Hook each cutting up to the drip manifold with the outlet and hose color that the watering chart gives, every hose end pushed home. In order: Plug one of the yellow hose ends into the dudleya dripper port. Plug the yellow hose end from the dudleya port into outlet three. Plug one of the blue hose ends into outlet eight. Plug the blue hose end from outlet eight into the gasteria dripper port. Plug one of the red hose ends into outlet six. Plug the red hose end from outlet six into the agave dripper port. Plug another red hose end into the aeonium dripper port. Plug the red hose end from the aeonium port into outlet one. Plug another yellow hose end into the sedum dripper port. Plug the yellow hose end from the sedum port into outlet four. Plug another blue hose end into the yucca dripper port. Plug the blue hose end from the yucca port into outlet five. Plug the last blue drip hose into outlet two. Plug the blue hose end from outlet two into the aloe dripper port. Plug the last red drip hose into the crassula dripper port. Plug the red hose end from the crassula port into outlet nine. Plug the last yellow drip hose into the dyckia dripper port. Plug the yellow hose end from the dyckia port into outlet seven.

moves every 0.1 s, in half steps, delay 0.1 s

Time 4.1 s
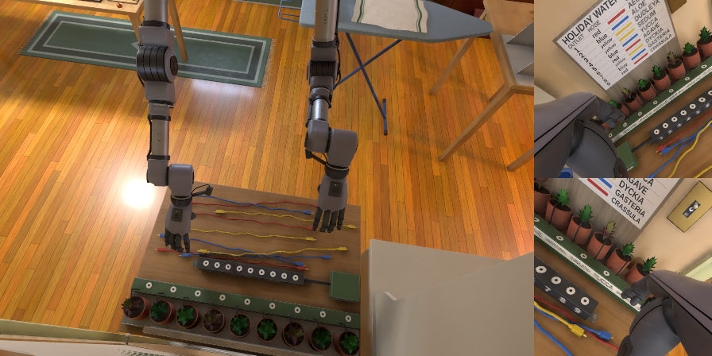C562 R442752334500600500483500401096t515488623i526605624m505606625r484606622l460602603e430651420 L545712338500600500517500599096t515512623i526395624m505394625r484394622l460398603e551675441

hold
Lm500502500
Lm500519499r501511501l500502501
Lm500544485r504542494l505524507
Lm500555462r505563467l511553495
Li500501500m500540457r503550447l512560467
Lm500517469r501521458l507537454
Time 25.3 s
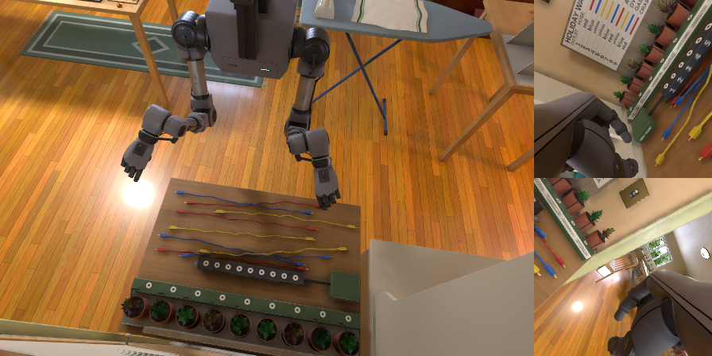C562 R394743388453587485485475404011t515528625i522565626m505544574r489540566l473538559e444760470 L561742360539587471516524596010t515472625i522436625m505456574r489460566l473462559e542760453

B452517499
B463513500
B477508500
B491503500
hold
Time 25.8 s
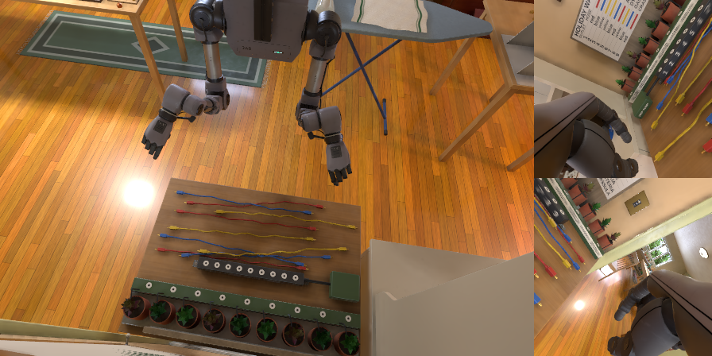C562 R405743410453587485484475404011t515528625i522565626m505544574r489540566l473538559e456760492 L573742381539587471517524596010t515472625i522436625m505456574r489460566l473462559e554760475

hold
hold
hold
hold
hold
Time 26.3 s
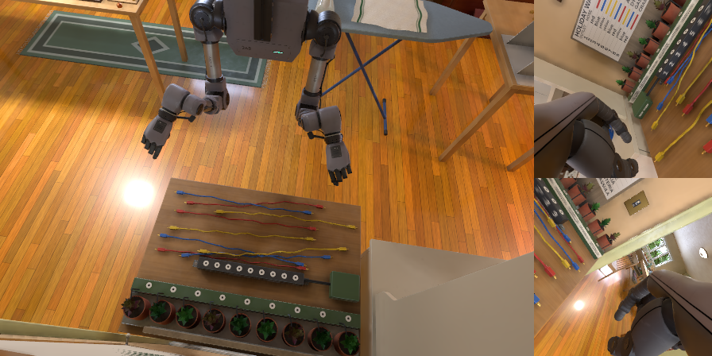C562 R405743409453587485484475404011t515528625i522565626m505544574r489540566l473538559e455760491 L572742381539587471516524596010t515472625i522436625m505456574r489460566l473462559e553760474

R501502480501498503500 L497504485499500497500
R502508458502498505500 L492510467501498494500
R504512432502496510500 L486514448500496491500
R508514414502494513500 L479520433499496488500
R515516402504494513500 L470524424500496487500
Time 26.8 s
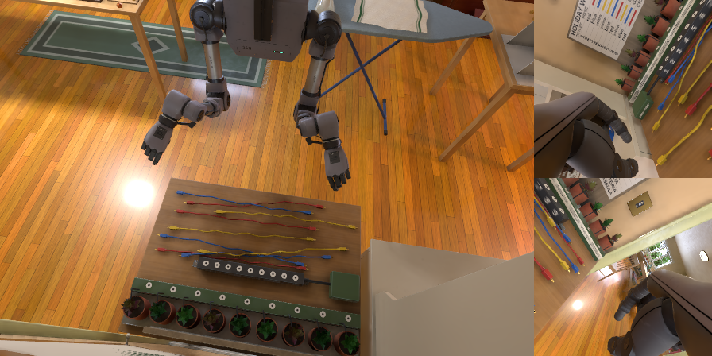C562 R405744401450585485487475404011t515528625i522565626m505544574r489540566l473538559e457758487 L571744374543586472516523596010t515472625i522436625m505456574r489460566l473462559e550759471

R519516395503494515500 L464526418501496485500
R520516391502494514500 L460528416499496484500
R526522389502492517500 L456534416499496484500
R528532395502492517500 L454544424499496484500
R532550399502492517500 L453558430498496481500
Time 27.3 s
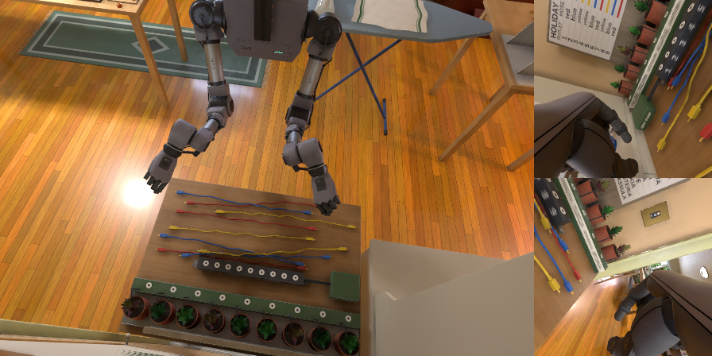C562 R410749370439578485496479402011t515528625i522565626m505544574r489540566l473538559e462748468 L561752351557578475515520597011t515472625i522436625m505456574r489460566l473462559e539750457

R531566419503492515500 L458568447498496483500
R529582440502492514500 L463576463498496486500
R526588459502492513500 L469574477499496488500
R524584472502494510500 L472566485501498489500
R520564479500494509500 L476550490499498493500
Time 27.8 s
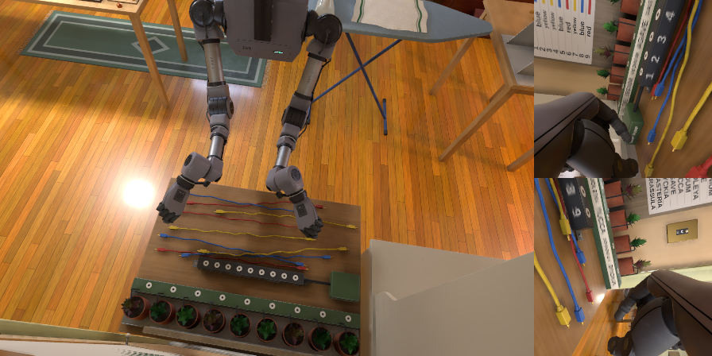C562 R418768353430570484505482402011t515528625i522565626m505544574r489540566l473538559e462744463 L551769340569570478513518598011t515472625i522436625m505456574r489460566l473462559e536746452

R515544483 L481534493500500496500
R509522491499498502500 L490516497499500497500
R504508497 L496506498
L500502500
hold
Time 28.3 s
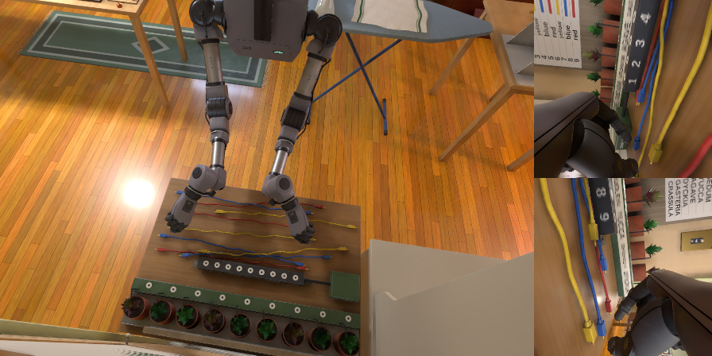C562 R420775350428567483507482402011t515528625i522565626m505544574r489540566l473538559e461743462 L548775338571567479513518598011t515472625i522436625m505456574r489460566l473462559e536745450

R500504500 L502502501
R500514500500498500500 L498512504
R501526503500496500500 L494524508502500501500
R501532503 L494532508
R501532503503498499500 L496530503
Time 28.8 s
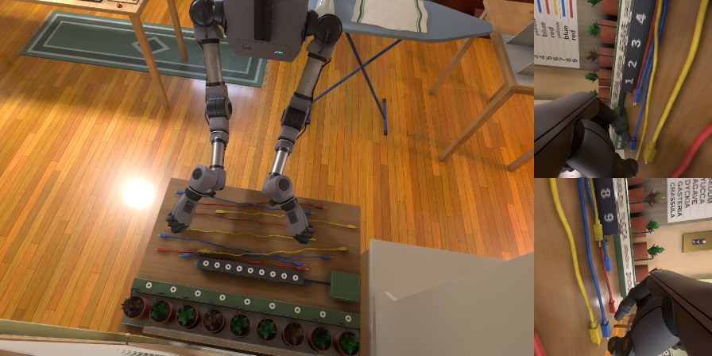C562 R421779350428567481509482402011t515528625i522565626m505544574r489540566l473538559e460744462 L547779340571567479513517598011t515472625i522436625m505456574r489460566l473462559e536745451

R500524500 L500524500
R498518499 L500516500
R498512499 L499512502
hold
hold
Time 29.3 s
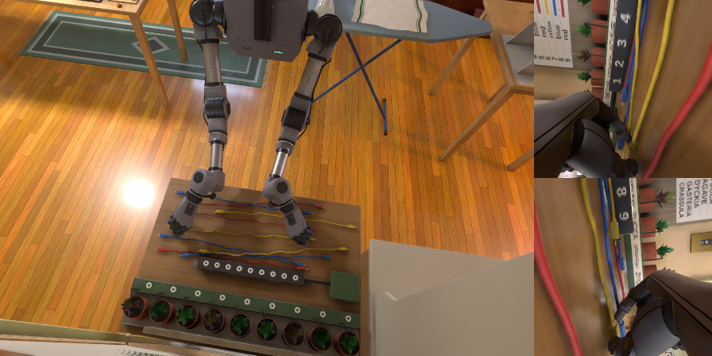C562 R420784350428567482509483402011t514528625i522565626m505544574r489540566l473538559e459743462 L547784340571567479513517598010t515472625i522436625m505456574r489460566l473462559e537745451

R500498500 L498494499
R500494500 L496488500
R500496500
R502502501 L499500502
hold
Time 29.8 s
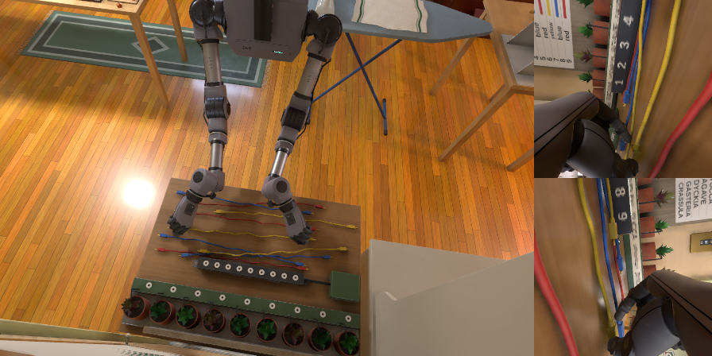C562 R420783350429567482509483402011t515528625i522565626m505544574r489540566l473538559e459743462 L546782340571568479513517598011t515472625i522436625m505456574r489460566l473462559e536745451

hold
hold
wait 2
R498498499t500505500i500496500 L501502498t500494499i500502500
Rt500507500i499494500 L501504498t500493499i500504500
Lt500494500
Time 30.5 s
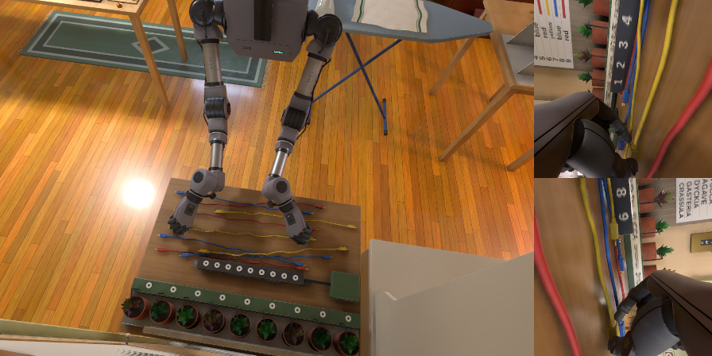C562 R420784350429567482509483402006t515532625i522562626m505544574r489540566l473538559e459743462 L547783340571567479513517598006t515468624i522438625m505456574r489460566l473462559e536745451

Rt500506500i499494500 L500502500t500496500i500504500
Rt500506500i499494500 Lt500497500i500504500
Rt501506498i500494498 L502500501t500496500i500504500
R499498502t502514495i499486494m500500497r500501498l500500498 L502496501t501496498i500504498
R499496502t503521490i498479489r500500497 L502494501t501487496i499512495m500500497r500500497l500500498
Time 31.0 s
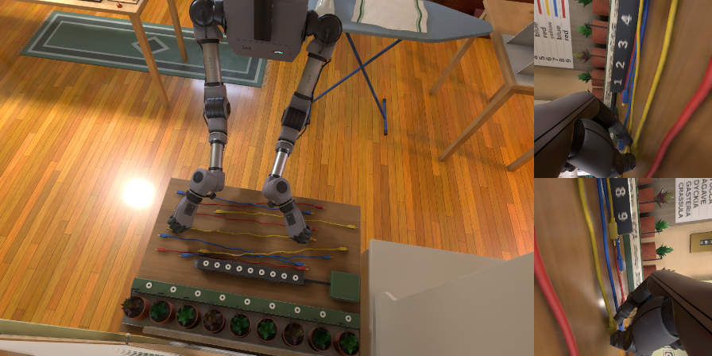C562 R420783350428567482509483402000t514536625i521557626m505544574r489540565l473538559e459743462 L547783340571567479513517598001t515464625i521441626m505456574r489460566l473462559e536745451

Rt503522490i498479489m500500497r500500497l500500497 Lt502480492i498519491
Rt505523491i498478490m500500497r500500497 L498498499t503479491i499520491m500500497r500500497l500500497
Rm500500497r500500497l500500498 Lt504479492i498520491m500500497r500500497
Rm500500497r500500497l500500498 L500500500m500500497r500500497l500500498
Rt508522492m500500497r500500497l500500498 Lt506481492m500500497r500500497l500500498
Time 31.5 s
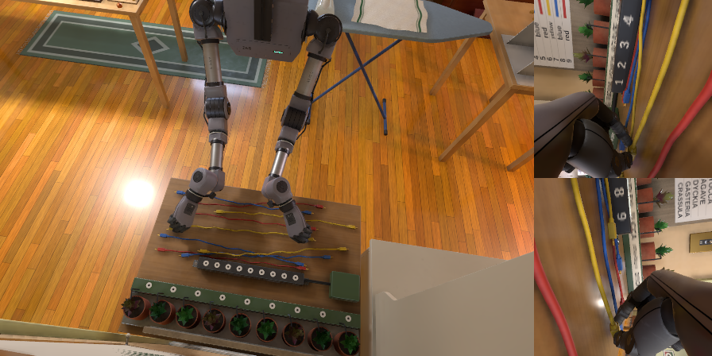C562 R420783350428567482509483402000t511538624i521556625m505544568r489540560l473538555e459743462 L547782340571567479513517598000t512461623i521443625m505456569r489460561l473462556e536745451

Lt507481492m500500497r500499497l500500498
Rt508522491i498478489m500500497r500501497l500501498
Lt507488496i499514495m500500497r500499497l500499498
Rt508522491m500500497l500501498 Lt503497499i500504499m500500497r500499498l500499498
Rm500501498r500501499l500501498 Lm500499498r500499499
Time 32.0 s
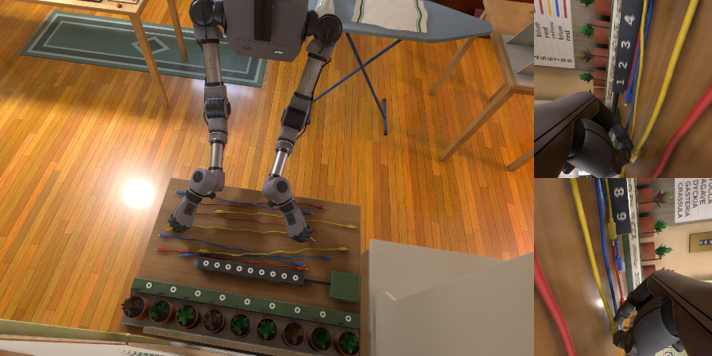C562 R420783350428567482509483402000t512538624i521556625m505544564r488541557l473539553e459743462 L547782340571567479513517598000t514456621i521448623m505456565r488459557l473462553e536745451

R499490502498500499500 L502496501t501505503i500493502m500500509r500501509l500501507
R495470504497502496500 L504482497t501503503
R493456510493508492500 L503468495502502505500t501502502
R490458515489516483500 L494460495504500513500t500498501
R500500500500500500500 L500500500500500500500t501493497i499508497m500500499r500500499l500500499
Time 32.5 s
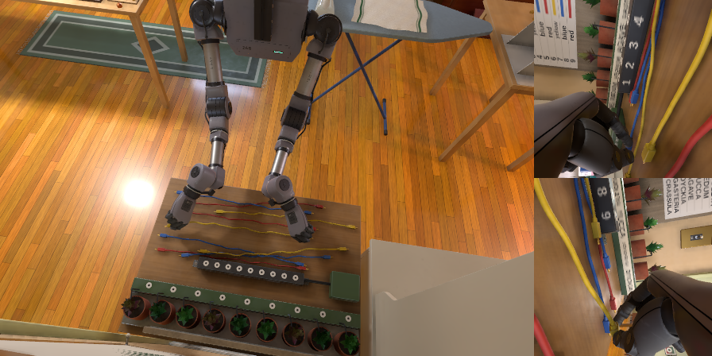C562 R419776352432571482502478403000t512537624i521556625m505545563r488542556l472539551e461745464 L547776339568571480512516598000t515459624i521442625m505456574r489460566l473463560e535745451

Rt509522491r500501500l500501500 Lt502484494i499517494m500500497r500500497l500500497
Lt503480491i498521491
Lt503483492i499517492m500500497r500500497l500500497
Lt504483492i499517492m500500497r500500497l500500498
Lm500500497l500500498
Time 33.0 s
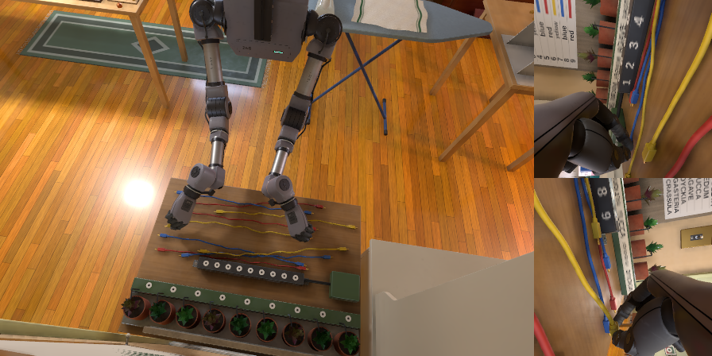C562 R419778351430569481506480402000t513537624i521556625m505545563r488543556l472540551e460744463 L547778339570569479513517598000t513453622i521448624m505456569r489460561l473462556e536745451

Lt502504502i500496502m500500505r500500505l500500504
Lt502503502i500500502
Lm500500505
Lt502501500i500504500r500500501
Lt502490497i499510496m500500499r500500499l500500499
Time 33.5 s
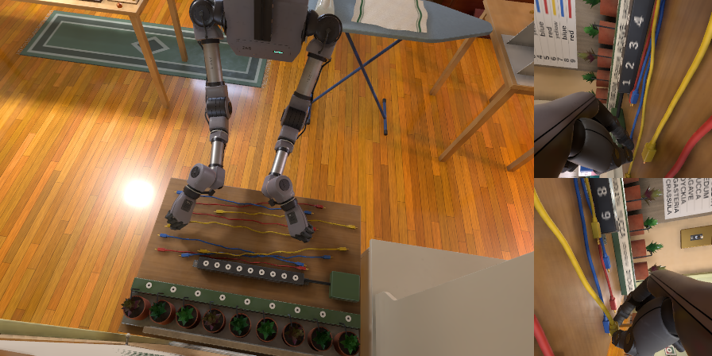C562 R420778351430569481506480402000t513537624i521556625m505545563r488543556l472540551e460744463 L547778339570569479513517598000t514458624i521447626m505456574r489460566l473462560e536745451

Lt503481493i499518491m500500497r500500497l500500497
Rt509523490 L500498500t503478491i498520489
L503488499499500497500t503488495i499511494r500500499l500500499
L504480500t504505499i501496499m500500501r500500501l500500502
L504484500t503516501i502486501m500500503r500500502
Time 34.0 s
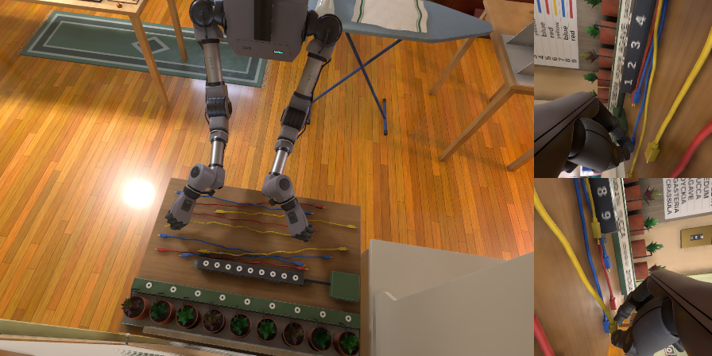C562 R419778351430569481506480402000t515537624i521556625m505545563r488543556l472540551e460744463 L548776339570568479513517598000t512455623i521449624m505456572r489460564l473463558e536745451

Lt502516501i501487501r500500502l500500502
L500500500t501512501
hold
hold
L492504503498494499500i500499500
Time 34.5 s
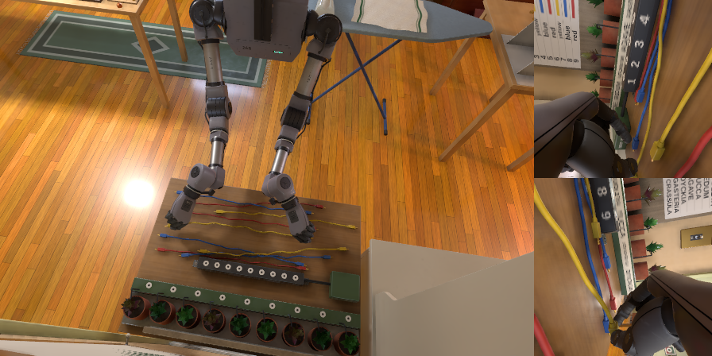C562 R419778351430569481506480402000t515536624i521556625m505545563r488543556l472540551e460744463 L548776339570568479513517598010t515471624i522436625m505456574r489460566l473463559e536745451

L485510508498490499500
L482514509500490500500
L486516509500492500500
L490520506
L494522503500496500500
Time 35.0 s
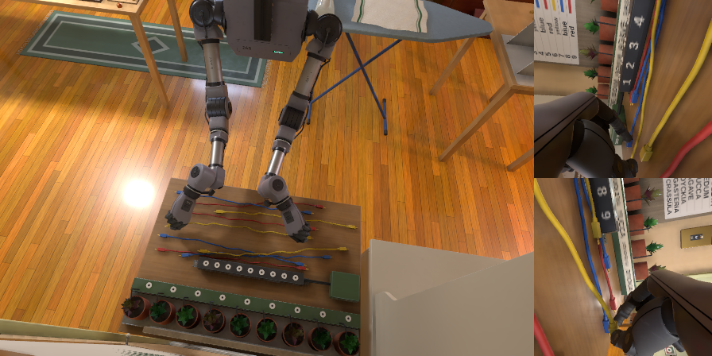C562 R419778351430569481506480402000t515536624i521556625m505545563r488543556l472540551e460744463 L545779341572567483506518598011t515472624i522435625m505456574r489460566l473463559e534744450

L496522503
L500516500
L502510501
hold
L500502500
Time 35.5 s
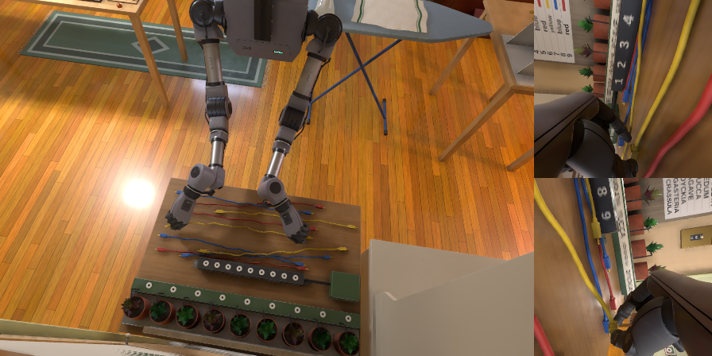C562 R420778351430569481506480402000t515536624i521556625m505545563r488543556l472540551e460744463 L544783342572567484505518598011t515472624i522435625m505456574r489460566l473463559e534743449

hold
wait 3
L500502500t500499500i500501500
L501502498t500496500i500504500
hold
Lt500496500i500504500
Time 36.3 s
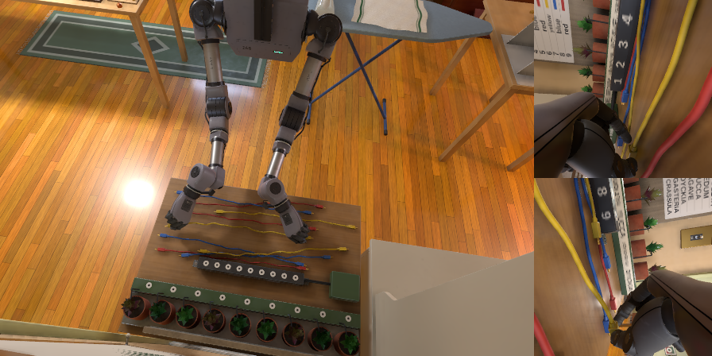C562 R420778351430569481506480402000t515536624i521556625m505545563r488543556l472540551e460744463 L544783341572567484505518598006t515469624i522438625m505456574r489460566l473463559e534743449

Lt500497500i500504500
Lt500497500i500504500
L500498500t500497500i500505500
L500494500t500499500i500501500
Lt501493498i500508497m500500499r500500499l500500499
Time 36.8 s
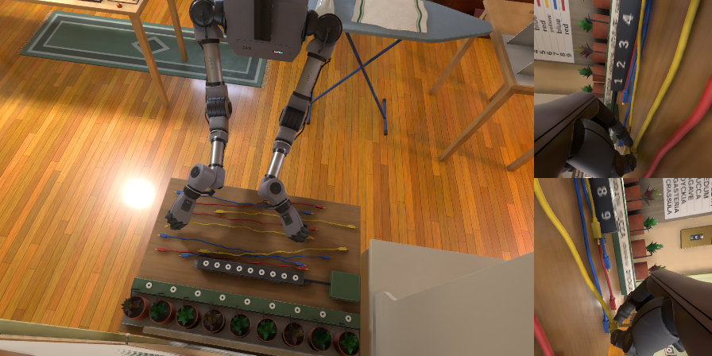C562 R420778351430569481506480402000t515536624i521556625m505545563r488543556l472540551e460744463 L544783341572567484505518598002t515466624i521442626m505456574r489460566l473463559e534743449

Lt502485494i499515493m500500497r500500497l500500497
Lt502478492i498521490
Lt503479492m500500497r500500497l500500497
Lm500500497r500500497l500500498
Lt506480492m500500497l500500498
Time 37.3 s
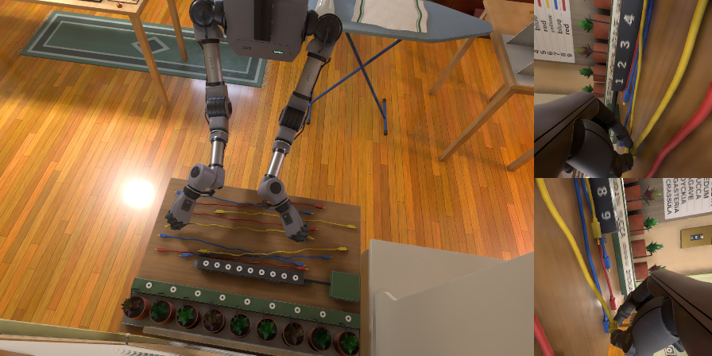C562 R420778351430569481506480402000t515536624i521556625m505545563r488543556l472540551e460744463 L544783341572567484505518598000t512463623i521444625m505456570r489460562l473462556e534743449

Lm500500497r500500497l500500498
hold
Lt503493498i499508497m500500497r500499497l500499498
Lt503501501i500501500m500500497
R499492502 L502498501t503509504i501491503m500500504r500500505l500500504
